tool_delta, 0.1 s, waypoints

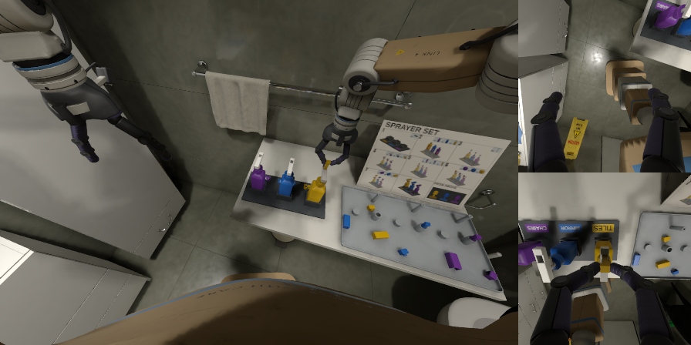R 237 445 390, 2 100 -3, 96 -2 -29, 10, tips 0 -13 146, 0 14 146. L -268 261 242, 0 100 0, 100 0 3, 126, tips 0 75 146, 0 -74 147. Base. Camera 686, 0 79 61, 100 0 0

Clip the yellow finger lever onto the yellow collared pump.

R501499523500499504490t500516493i500475488 L500500500 B500500500
